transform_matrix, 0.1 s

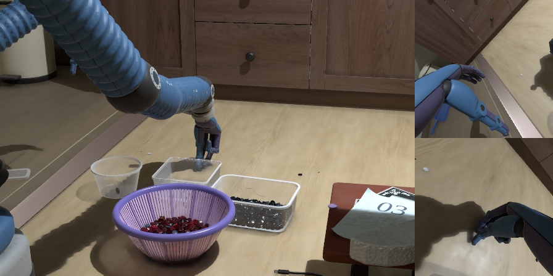R 941 -342 19, -25 7 -97, 95 -17 -26, 8, tips 14 24 144, 23 48 140, 6 46 140, -9 32 71. L 875 -29 313, 0 0 -100, -100 0 0, 116, tips 15 27 139, 23 -111 142, 6 -111 142, -11 -112 137. Camera -838 -897 781, 90 27 -35, 28 -96 -2
right matrix: 0.183 0.951 -0.251 0.941 0.983 -0.170 0.072 -0.342 0.026 -0.260 -0.965 0.019; gripper: 0.008; thumb: 0.014 0.024 0.144; index: 0.023 0.048 0.140; middle: 0.006 0.046 0.140; ring: -0.009 0.032 0.071
left matrix: -0.001 -1.000 -0.005 0.875 -1.000 0.001 0.002 -0.029 -0.002 0.005 -1.000 0.313; gripper: 0.116; thumb: 0.015 0.027 0.139; index: 0.023 -0.111 0.142; middle: 0.006 -0.111 0.142; ring: -0.011 -0.112 0.137

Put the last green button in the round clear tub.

right matrix: 0.184 0.947 -0.263 0.941 0.983 -0.169 0.077 -0.344 0.028 -0.273 -0.962 0.018; gripper: 0.007; thumb: 0.014 0.024 0.145; index: 0.022 0.047 0.141; middle: 0.005 0.046 0.140
left matrix: -0.002 -1.000 -0.006 0.874 -1.000 0.002 0.002 -0.029 -0.002 0.006 -1.000 0.312
